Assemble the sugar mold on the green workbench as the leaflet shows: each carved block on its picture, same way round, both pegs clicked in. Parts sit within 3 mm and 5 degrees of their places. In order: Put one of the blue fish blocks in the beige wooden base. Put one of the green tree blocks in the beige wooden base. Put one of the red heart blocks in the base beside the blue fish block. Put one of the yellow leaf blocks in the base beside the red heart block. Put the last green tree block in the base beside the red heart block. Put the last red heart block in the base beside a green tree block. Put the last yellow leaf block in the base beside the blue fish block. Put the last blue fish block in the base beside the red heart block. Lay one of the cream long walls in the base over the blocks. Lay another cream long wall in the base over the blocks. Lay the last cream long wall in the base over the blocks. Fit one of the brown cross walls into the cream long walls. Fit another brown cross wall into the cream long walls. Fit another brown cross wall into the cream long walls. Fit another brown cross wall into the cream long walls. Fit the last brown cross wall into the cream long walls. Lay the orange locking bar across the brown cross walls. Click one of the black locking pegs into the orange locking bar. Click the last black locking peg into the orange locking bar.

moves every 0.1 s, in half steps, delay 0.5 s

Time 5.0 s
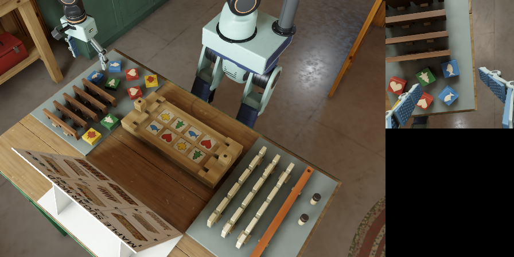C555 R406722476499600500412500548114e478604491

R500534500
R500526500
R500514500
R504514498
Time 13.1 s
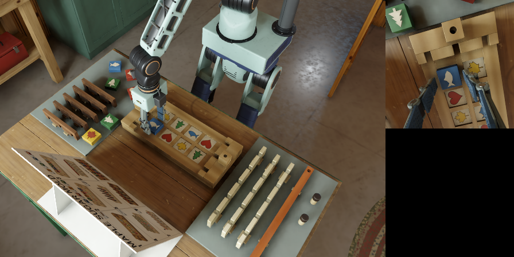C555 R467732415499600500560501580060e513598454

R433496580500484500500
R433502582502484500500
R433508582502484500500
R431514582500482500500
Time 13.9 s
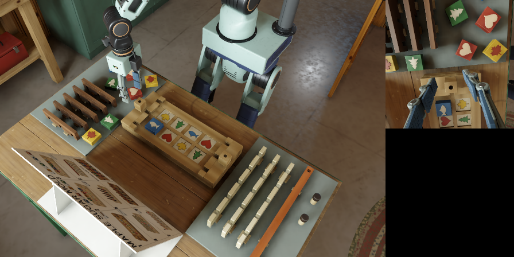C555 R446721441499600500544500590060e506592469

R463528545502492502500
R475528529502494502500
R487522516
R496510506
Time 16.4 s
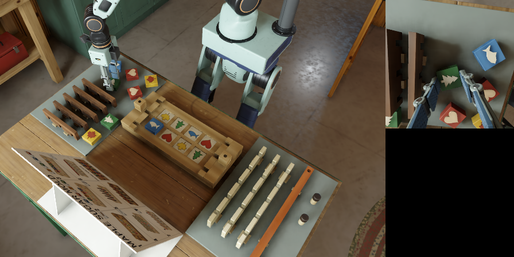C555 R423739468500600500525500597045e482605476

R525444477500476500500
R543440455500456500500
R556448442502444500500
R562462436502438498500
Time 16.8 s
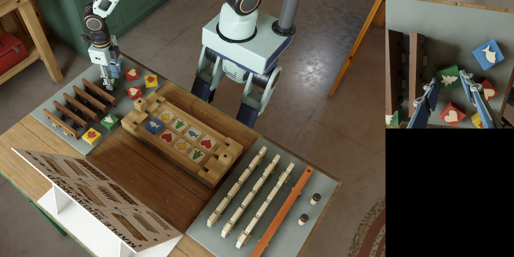C555 R423738468499600500525500597045e483604476

R564476436500436498500
R562484436500436498500
R564488436500436498500
R564492434500436498500
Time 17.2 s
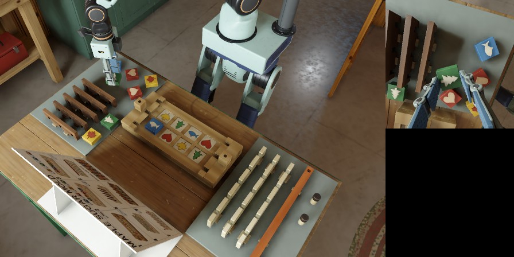C555 R429726462499600499507501600045e492596478

R564494434498436498500
R564498436500436498500
R566502434500434498500
R566502434498434500500
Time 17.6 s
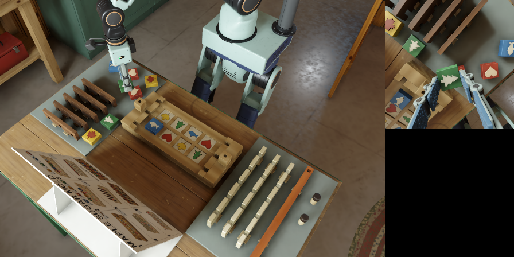C555 R443720448499600500459499591045e502591478

R564504436498438500500
R564506434500436498500
R562510436500436498500
R564510434498434500500
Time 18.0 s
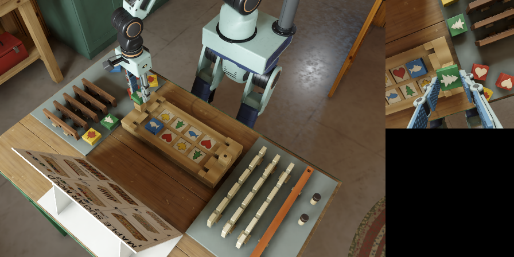C555 R457718434500600500421499562045e507589476

R564512436498436500500
R564514436500436500500
R564518434500436498500
R564518434498436498500
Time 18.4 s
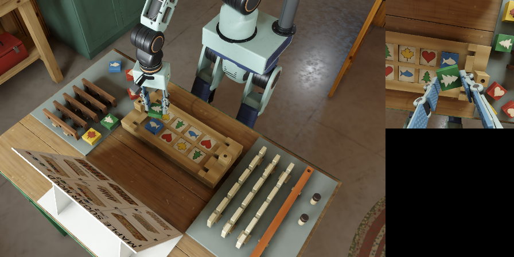C555 R470719421499600500403499523045e509590472

R560520438498440500500
R552522448498448500500
R541524459498460500500
R527524473498472500500
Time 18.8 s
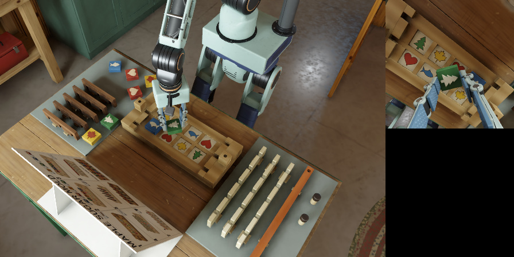C555 R486722405499600500406499467045e509593465

R514518486500484500500
R506508494
hold
hold
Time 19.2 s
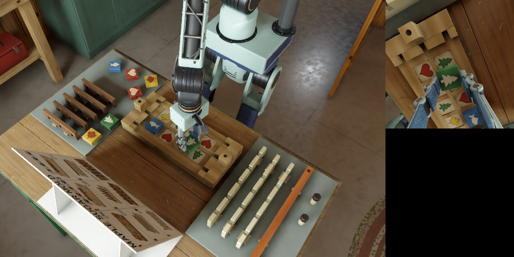C555 R499727392499600500429500429045e508598457

hold
R500506502
R500514506
R500514504
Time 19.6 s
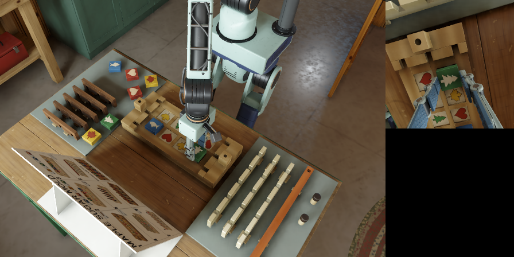C555 R503730388499600500440500420045e507601452

R498510502
R498508500
R500508500
hold
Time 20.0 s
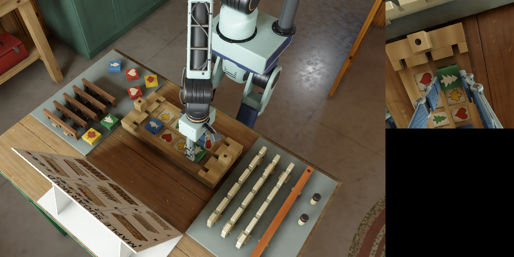C555 R503731388499600500440500420045e507601452

hold
R500500500
hold
R500500500500498500515
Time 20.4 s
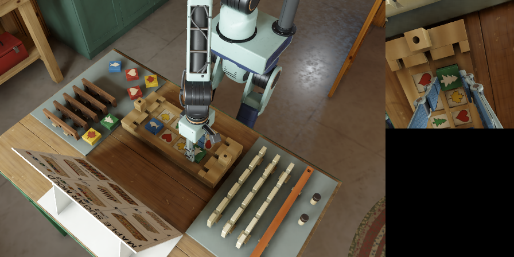C555 R503733389500600500440500420045e507602451

hold
hold
hold
hold
R500490500
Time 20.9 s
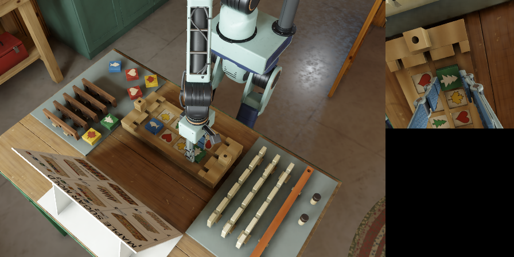C555 R503734389499600500440500420045e507602451

R498478502500502500500
R492464514500504500500
R481458529500506500500
R466460551500510500500
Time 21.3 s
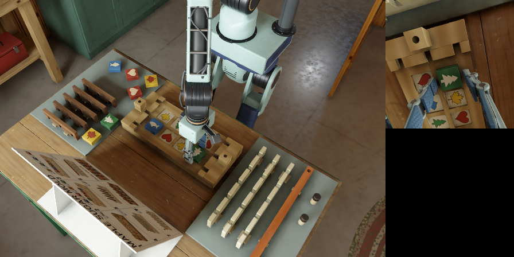C555 R503734389499600500441500420060e507602451

R454464569500514500500
R447472578500516500500
R443480580500518500500
R443486582502518498500
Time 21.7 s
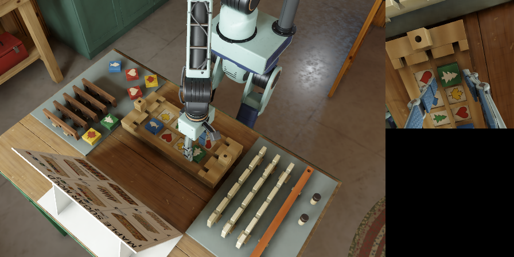C555 R502729390499600500439500420060e507600454

R443490584502518498500
R443492584500518500500
R443494584500518500500
R443496582502518500500
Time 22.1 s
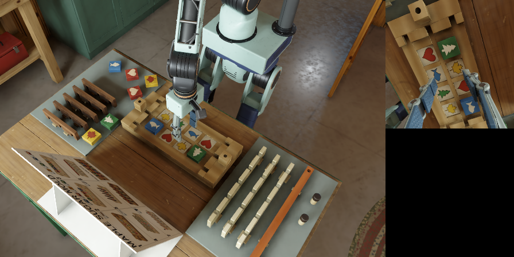C555 R493722404499600499432499427060e509592467

R443500582502518500500
R443502584502518500500
R443504584502518500500
R443506584500518502500
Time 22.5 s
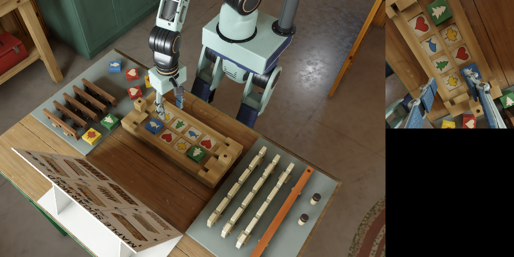C555 R480719422500600499423499437060e509588478

R443508582500518502500
R443510584502518500500
R443514582502518500500
R445522582502518500500
